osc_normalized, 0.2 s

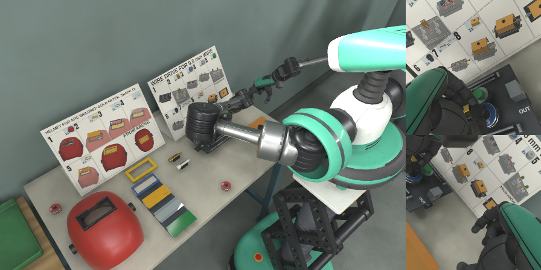R 456 -100 152, 0 1 -100, 89 45 0, 32, tips 15 14 124, 15 79 125, 6 44 74, -10 40 66, -21 39 59. L 482 98 104, -1 1 -100, -97 -23 1, 11, tips 15 -27 124, 15 -63 126, 6 -44 67, -10 -40 59, -21 -39 54. Base. Camera -215 739 1032, 54 -41 -73, -61 -79 0

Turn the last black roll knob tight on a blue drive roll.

[0.000, 0.000, 0.000, 0.000, 0.000, 0.000, 0.32, 0.000, 0.000, 0.000, 0.000, 0.000, 0.000, 0.000, 0.000, 0.000, 0.000, 0.000, 0.000, 0.000, 0.000, 0.000, 0.003, -0.001, -0.006, -0.015, 0.004, -0.642, 1.00, 0.000, 0.000, 0.000, 0.000, 0.000, 0.000, 0.000, 0.000, 0.000, 0.000, 0.000, 0.000, 0.000, 0.000, 0.000, 0.000, 0.000, 0.000]
